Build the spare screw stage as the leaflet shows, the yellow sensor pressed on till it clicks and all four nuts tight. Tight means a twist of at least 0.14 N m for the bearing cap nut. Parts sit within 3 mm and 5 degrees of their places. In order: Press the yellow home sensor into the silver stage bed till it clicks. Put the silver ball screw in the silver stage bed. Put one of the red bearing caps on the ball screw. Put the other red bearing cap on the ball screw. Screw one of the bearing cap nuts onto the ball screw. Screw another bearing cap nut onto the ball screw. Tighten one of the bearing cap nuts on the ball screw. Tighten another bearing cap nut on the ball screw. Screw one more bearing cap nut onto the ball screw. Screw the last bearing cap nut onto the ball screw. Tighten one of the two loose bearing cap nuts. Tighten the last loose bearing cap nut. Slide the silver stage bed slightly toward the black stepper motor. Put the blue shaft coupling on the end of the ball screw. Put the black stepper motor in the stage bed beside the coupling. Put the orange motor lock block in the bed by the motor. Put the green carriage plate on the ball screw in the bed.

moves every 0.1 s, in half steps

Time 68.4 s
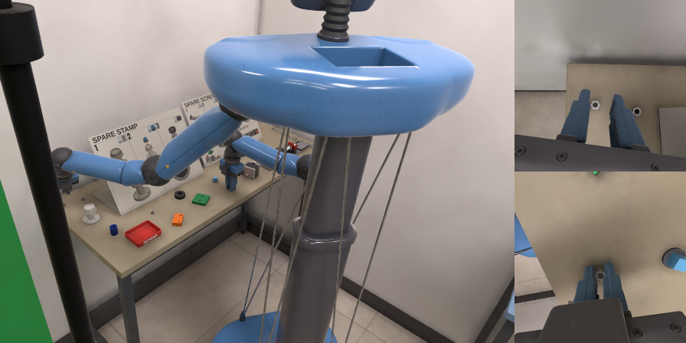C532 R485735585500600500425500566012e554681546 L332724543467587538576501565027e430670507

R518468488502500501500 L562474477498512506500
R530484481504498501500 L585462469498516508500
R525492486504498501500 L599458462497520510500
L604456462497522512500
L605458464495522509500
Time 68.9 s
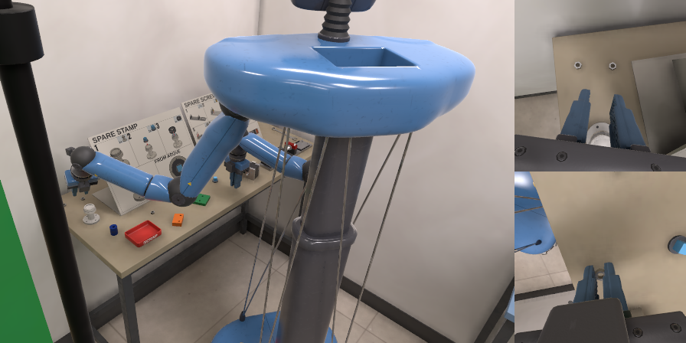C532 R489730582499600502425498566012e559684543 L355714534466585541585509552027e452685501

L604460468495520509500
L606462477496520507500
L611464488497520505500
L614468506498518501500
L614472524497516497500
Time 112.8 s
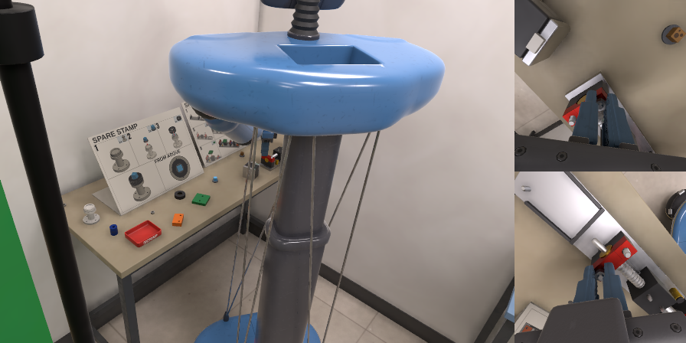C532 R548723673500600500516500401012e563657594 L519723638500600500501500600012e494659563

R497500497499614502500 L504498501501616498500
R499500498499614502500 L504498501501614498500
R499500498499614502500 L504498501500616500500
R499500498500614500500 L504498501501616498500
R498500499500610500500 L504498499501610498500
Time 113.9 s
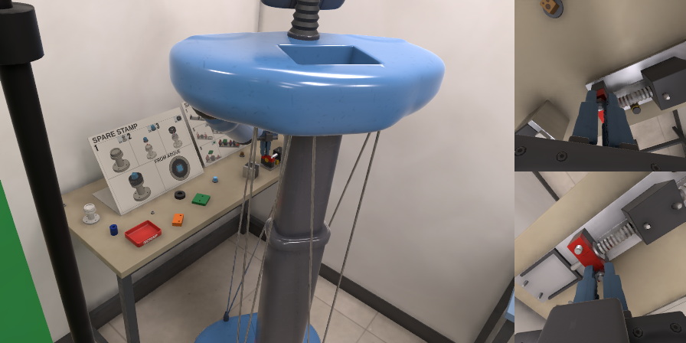C532 R548723672500600500409501458012e563657594 L519723639500600500597500525012e494658563

hold
hold
hold
hold
R501500498500494500500 L500500500500494500500
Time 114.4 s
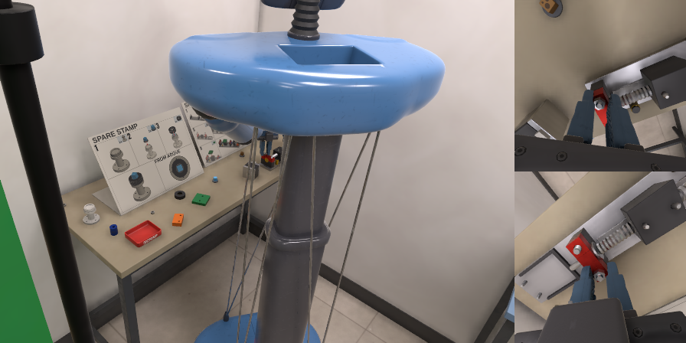C532 R548723672500600500409500458019e562657594 L520723638500600500597500526019e494658563

R501500498500456500500 L500500500500454500500
R500500500500412500500 L500500500500410500500
R500500500500390500500 L501500498500390500500
R501500498500386500500 L501500498500388500500
R500498500499386502500 L500500500500386500500
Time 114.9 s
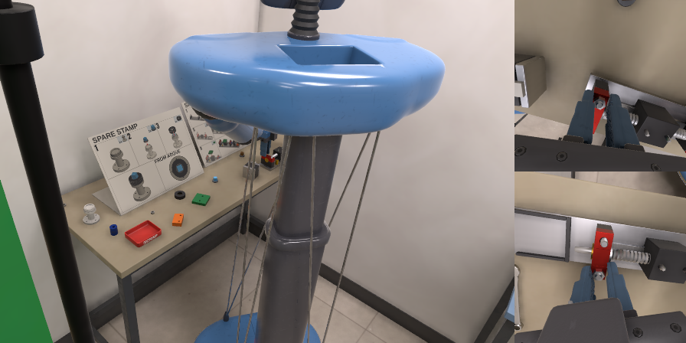C532 R548723672500600500475500403019e562658594 L520723638500600500542500591019e494658563

R501500502499386502500 L500500500500386500500
R502500501500386500500 L500498500500386500500
R501500498500384500500 L500500500500386500500
R499500498500384500500 L500500500500386500500
R500500500500386500500 L500498500500386500500
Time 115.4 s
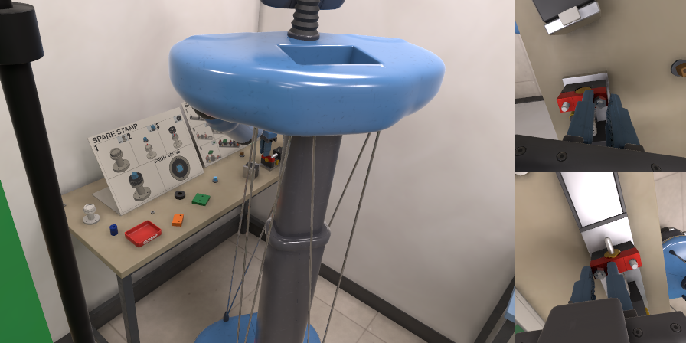C532 R548723672499600500575500433019e563657594 L520723638500600500439500579019e494658563

R500500500500386500500 L500500500500384500500
R502500501500386500500 L500500500500386500500
R500500500500386500500 L501500498500386500500
R500500500500386500500 L501498498500386500500
R500500500500386500500 L500498500500386500500
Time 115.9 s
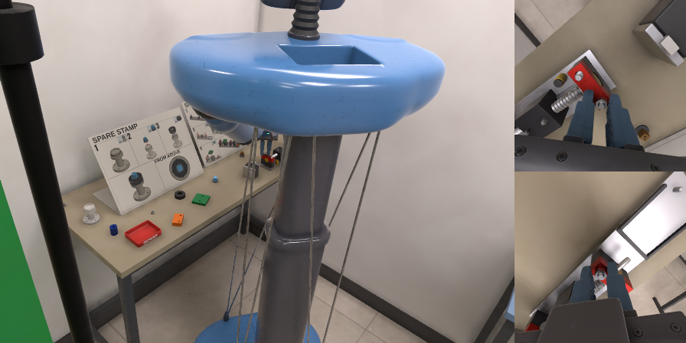C532 R548723672500600499594500535019e563656594 L520723638500600500402500482019e494658563

R500500500500386500500 L500500500500386500500
R498500499500384500500 L500500500500384500500
R498500499500384500500 L500500500500386500500
R500500500500386500500 L500500500501386498500
R500500500500386500500 L498500499501386498500
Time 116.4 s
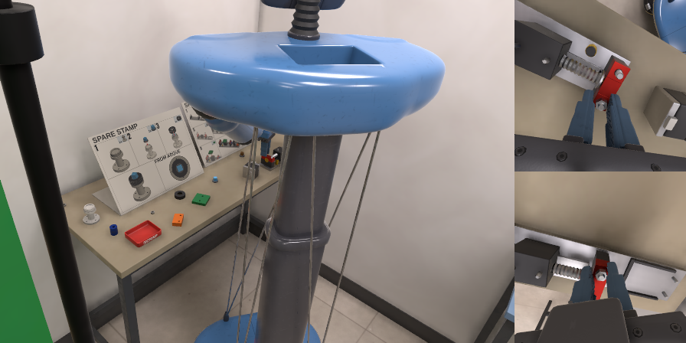C532 R548723672501600500512500599019e562657594 L520723638500600500471500404019e494658563

R500500500500386500500 L498500499500386500500
R500500500500386500500 L500498500500386500500
R500500500500386500500 L502498501500386500500
R501500498500390500500 L500500500500390500500
R501500498500430500500 L500500500500428500500
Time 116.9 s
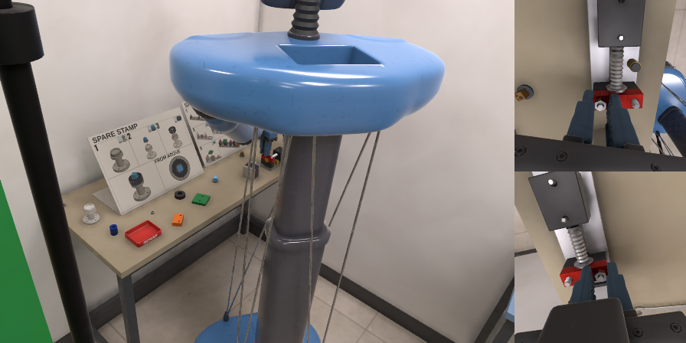C532 R548723672501600500421500561019e562657594 L520723639500600500567500426019e494658563

R500500500500474500500
R500500500 L500498500500496500500
hold
hold
R500500500500500500481 L501500498500500500481
hold
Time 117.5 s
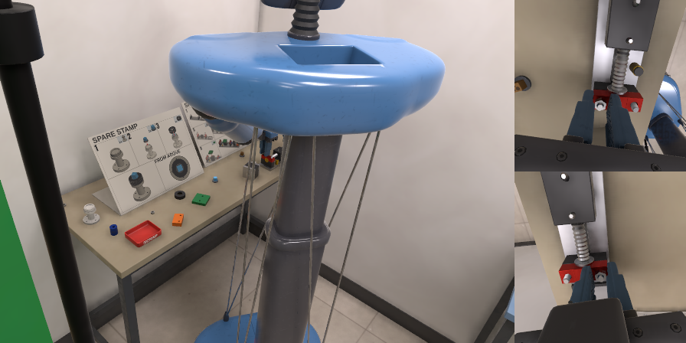C532 R548723672500600500418500557019e562657594 L520723638500600500571500429019e494658563

hold
hold
hold
hold
R500500500500506500500 L500500500500506500500
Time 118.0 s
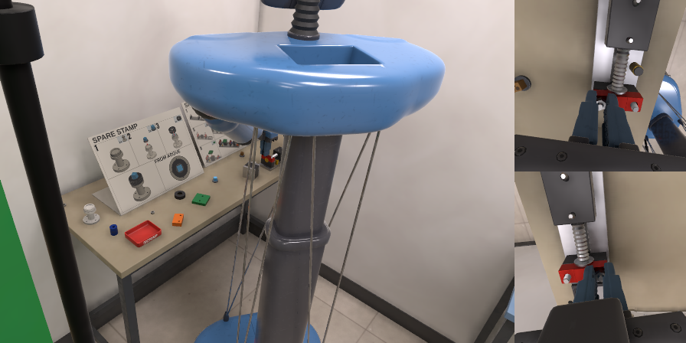C532 R548723672500600500418500558012e562657594 L520723638500600500570500429012e494658563

R500500500500540500500 L500500500500542500500
R500500500500582500500 L500500500500582500500
R500500500500602500500 L500500500500600500500
R501500498500604500500 L500500500500604500500
R501500498500604500500 L500500500500604500500
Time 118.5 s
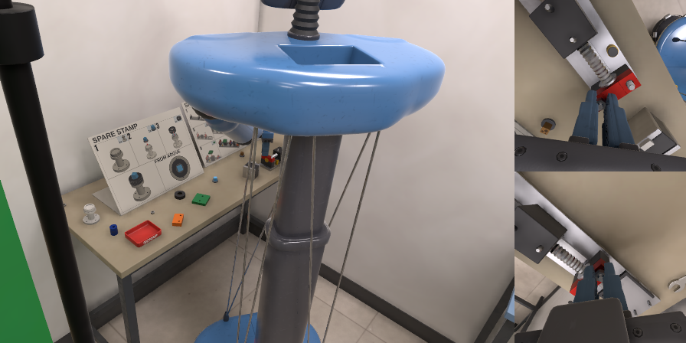C532 R548723673500600500485500599012e562657594 L520723638500600500497500400012e494658563

R501498498500606500500 L499500502500606500500
R501498498500606500500 L499500502500606500500
R501498498500606500500 L499500502502606501500
R501500498498606499500 L499500502502604501500
R499500496498606499500 L499498502500604500500
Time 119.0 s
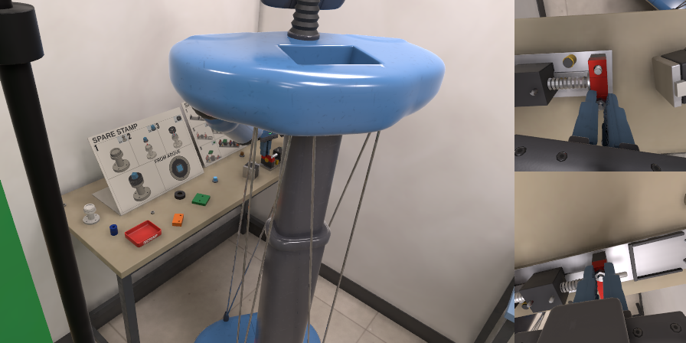C532 R548723673500600500576500565012e562656594 L520723638500600500414500449012e494658563

R499498496500606500500 L499498502500606500500
R499500496500606500500 L501498502501606498500
R499500496499604502500 L501498504501606498500
R499500496499604502500 L501498504502606499500
R499500496498606501500 L501498502502606499500
